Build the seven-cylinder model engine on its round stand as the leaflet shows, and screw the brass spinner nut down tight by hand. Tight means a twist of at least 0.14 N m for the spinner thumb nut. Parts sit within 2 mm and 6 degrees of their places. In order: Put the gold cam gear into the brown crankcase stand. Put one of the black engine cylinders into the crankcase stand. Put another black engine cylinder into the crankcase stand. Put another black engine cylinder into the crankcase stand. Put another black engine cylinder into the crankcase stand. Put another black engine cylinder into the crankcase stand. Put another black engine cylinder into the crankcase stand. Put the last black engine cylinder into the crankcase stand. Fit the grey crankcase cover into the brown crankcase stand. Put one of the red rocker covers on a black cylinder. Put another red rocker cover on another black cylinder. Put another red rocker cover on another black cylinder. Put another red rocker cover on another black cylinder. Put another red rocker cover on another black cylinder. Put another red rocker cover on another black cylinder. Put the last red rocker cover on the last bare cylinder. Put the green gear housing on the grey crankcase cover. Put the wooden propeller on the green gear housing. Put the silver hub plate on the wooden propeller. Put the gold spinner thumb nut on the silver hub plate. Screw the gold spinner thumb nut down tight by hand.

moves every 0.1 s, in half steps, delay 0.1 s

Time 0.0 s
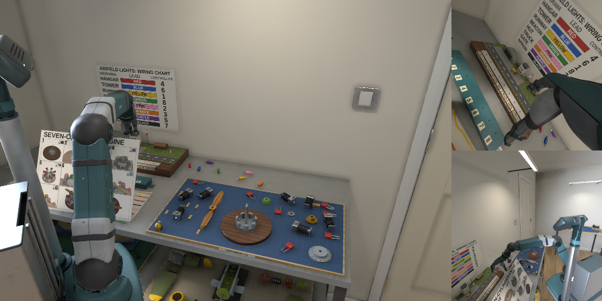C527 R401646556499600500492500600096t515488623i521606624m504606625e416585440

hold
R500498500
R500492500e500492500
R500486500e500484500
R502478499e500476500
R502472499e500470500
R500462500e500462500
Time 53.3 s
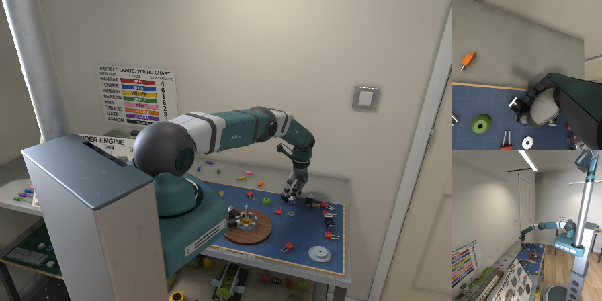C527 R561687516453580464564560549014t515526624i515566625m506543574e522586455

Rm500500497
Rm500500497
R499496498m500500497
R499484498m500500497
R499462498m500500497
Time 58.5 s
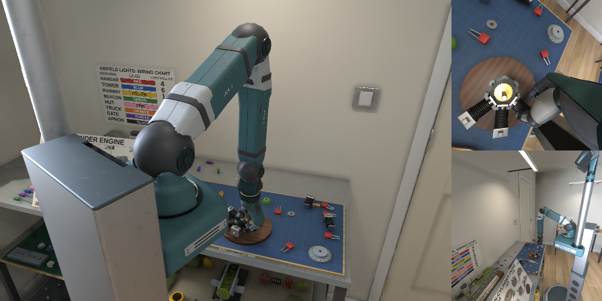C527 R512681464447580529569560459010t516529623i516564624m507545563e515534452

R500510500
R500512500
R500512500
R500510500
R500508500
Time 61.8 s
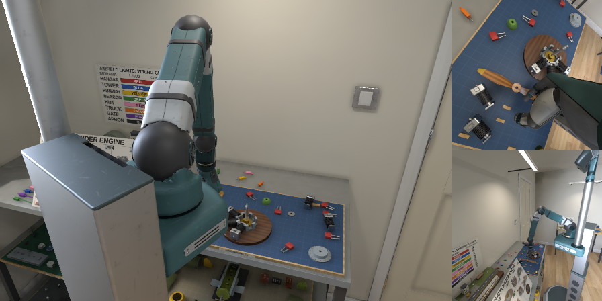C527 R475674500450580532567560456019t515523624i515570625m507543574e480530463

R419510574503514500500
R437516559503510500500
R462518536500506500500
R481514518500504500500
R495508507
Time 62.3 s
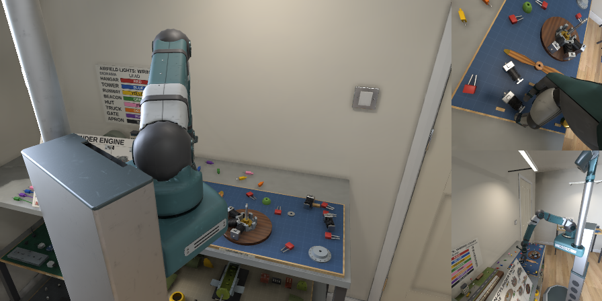C527 R459677515453580537563560450019t515523624i515570625m507543574e466539467

hold
hold
hold
R501504502500502500500
R503512503
R504522505500504500500
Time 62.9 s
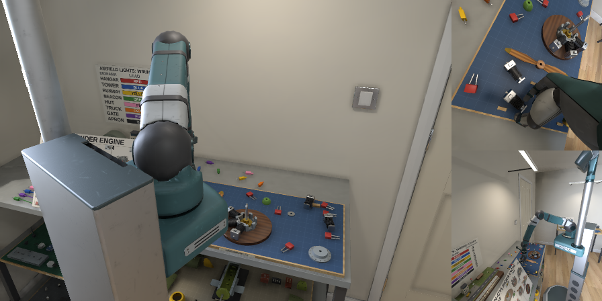C527 R459678516453580538562560450019t515523624i515570625m507543574e466540468

R505530506500504500500
R505536503500504500500
R504534505
R501526502
R500516500
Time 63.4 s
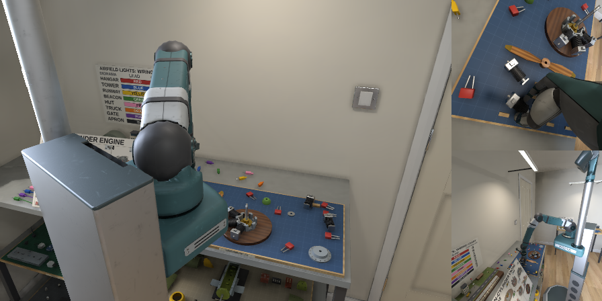C527 R460686517454580539561560448019t515523624i515570625m507543574e466547470

R500508497i500501500
hold
R498504501i500504501
Ri500505501
Rt500504501i500499501
R497506503t500510501i500498501
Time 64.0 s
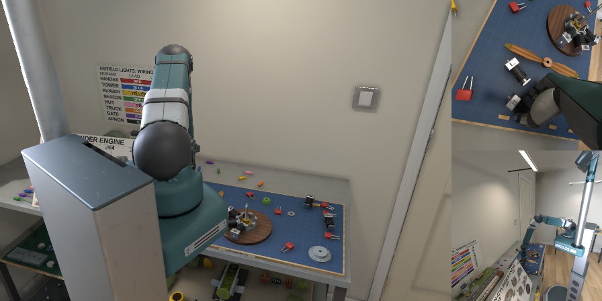C527 R460687517454580539561560448017t515523624i516567625m507543574e467549470

hold
Rt500501500i500497501
Rt501508497i501494498m500500499
Rt502515495i502487496m500500497
Rt502523492i503482493
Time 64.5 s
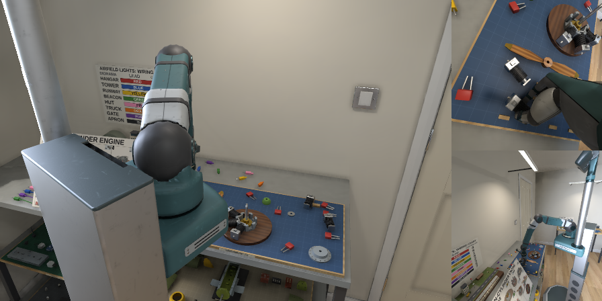C527 R460688517454580539560560448011t515527625i516563625m507543574e467549470

R498496501m500500497
R498486501i502482493m500500497
R500468500i502481493m500500497
R505452496500498500500t502520494m500500497
R521446491500492500500
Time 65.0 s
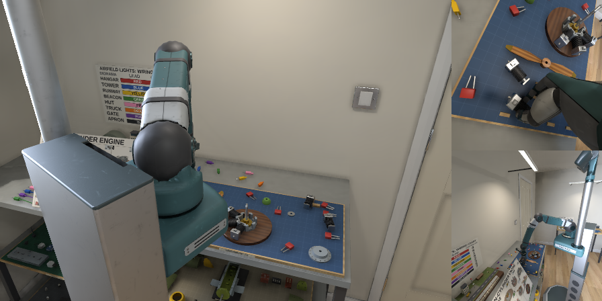C527 R460685518454580539561560448009t515529624i515564625m507543569e466546470

R540450483500488500500m500500497
R562466472500482500500
R580480465500476500500m500500497
R591492459500472500500
R595496458500470500500
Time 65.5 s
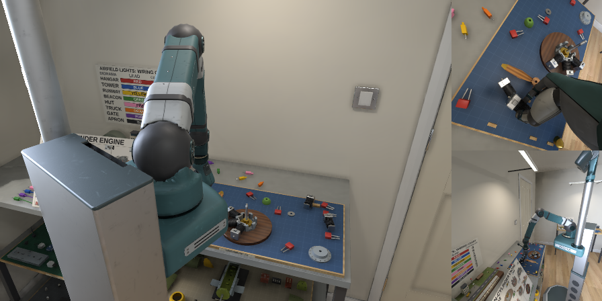C527 R471675512450580534567560456009t515529624i515564625m507543565e475536466

R597500457500470500500m500501498
R597500457500472500500
R598500456500472500500
R597498457500472500500
R597500457500472500500
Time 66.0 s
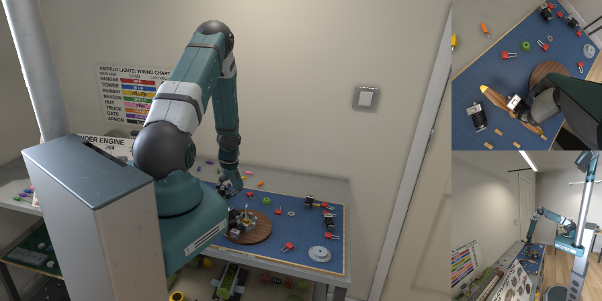C527 R498674499443580518576560477010t515529624i515564625m507544563e493533462

R591502459500474500500
R579506464500478500500
R561510471500482500500
R539514481500488500500
R521512491500492500500
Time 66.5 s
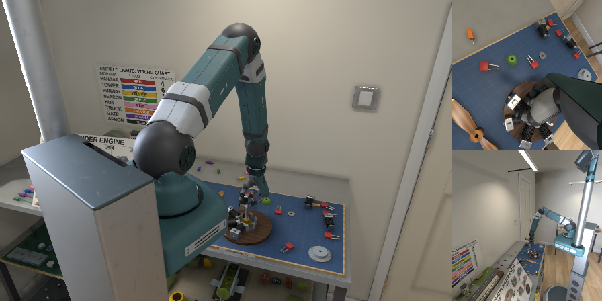C527 R518675490440580506580560492010t515529624i515564625m507544563e509534456

R509508498
hold
hold
hold
R501504502502500499500
R503508503503500497500
